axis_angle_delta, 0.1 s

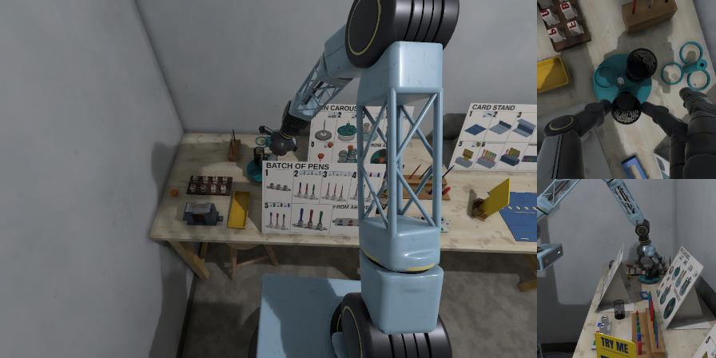R 699 240 103, 10 29 -95, 94 -35 0, 48, tips 0 -37 175, 30 95 176, 0 34 178, -30 95 176. Camera 13 209 897, 59 4 -81, 7 -100 0

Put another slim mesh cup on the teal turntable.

position: 0.0 0.0 0.0; gripper: 5.8; thumb: 0.0 -0.5 0.0; index: 0.0 2.0 -1.1; middle: 0.0 0.5 0.0; ring: 0.0 2.0 -1.1
